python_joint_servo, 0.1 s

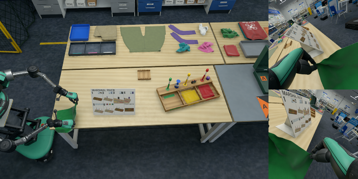R joints 83 38 -80 76 57 -48 50, 693 -145 144, 13 21 -97, 99 0 13, 0, tips 13 41 126, 17 52 126, 6 45 63, -10 43 56, -22 42 51. L joints 83 27 -81 72 50 -52 58, 693 66 142, 13 -21 -97, -99 0 -13, 0, tips 15 -40 125, 16 -53 126, 7 -45 63, -10 -43 56, -22 -42 51. Torso joints 259. Base. Camera 1206 -808 1725, 3 53 -84, 100 -5 0
right.servo_j([1.454, 0.658, -1.404, 1.322, 0.990, -0.833, 0.866])
right.gripper.move(0.000)
right.move_thumb(0.013, 0.041, 0.126)
right.move_index(0.017, 0.052, 0.126)
right.move_middle(0.006, 0.045, 0.063)
right.move_ring(-0.010, 0.043, 0.056)
right.move_little(-0.022, 0.042, 0.051)
left.servo_j([1.454, 0.473, -1.406, 1.260, 0.868, -0.902, 1.007])
left.gripper.move(0.000)
left.move_thumb(0.015, -0.040, 0.125)
left.move_index(0.016, -0.053, 0.126)
left.move_middle(0.007, -0.045, 0.063)
left.move_ring(-0.010, -0.043, 0.056)
left.move_little(-0.022, -0.042, 0.051)
torso.move(0.259)
base.move(0.000, 0.000, 0.000)

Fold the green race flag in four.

right.servo_j([1.453, 0.657, -1.404, 1.321, 0.986, -0.831, 0.869])
right.move_thumb(0.016, 0.056, 0.121)
right.move_index(0.019, 0.039, 0.121)
right.move_middle(0.006, 0.044, 0.063)
right.move_little(-0.021, 0.042, 0.051)
left.servo_j([1.451, 0.475, -1.407, 1.265, 0.859, -0.898, 1.013])
left.move_thumb(0.016, -0.052, 0.121)
left.move_index(0.018, -0.040, 0.121)
left.move_little(-0.021, -0.042, 0.051)
